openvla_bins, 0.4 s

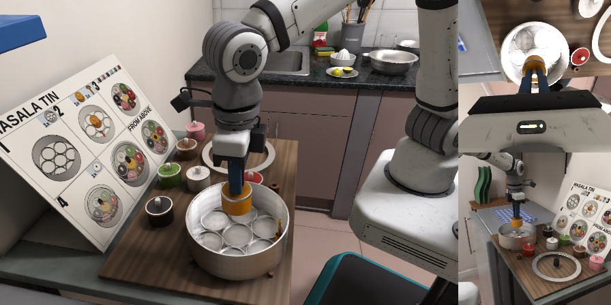R 13 53 523, 3 83 56, 21 -55 81, 12. Camera 490, -3 -83 -56

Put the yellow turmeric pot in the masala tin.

129 151 143 128 128 128 18
